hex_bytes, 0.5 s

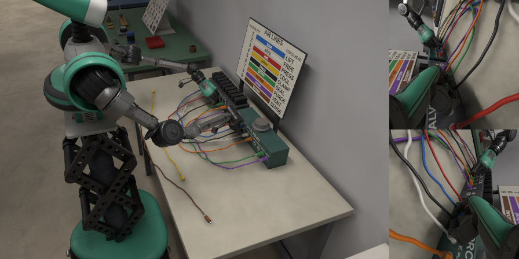R 205 942 1204, 49 86 11, -33 7 94, 0, tips 18 35 107, 19 55 108, 7 45 63, -10 43 56, -22 42 51. L 105 948 1473, 50 86 13, -34 5 94, 0, tips 18 -36 106, 19 -54 108, 7 -45 63, -10 -43 56, -22 -42 51. Base. Camera 982, 0 61 79, 100 0 0

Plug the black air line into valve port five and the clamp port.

7B27EB81D8107B87FFFFF8008008008008008008008008008008008008008008007C580A8097FC7BC7FEFFF800800800800800800800800800800800800800800800804800800
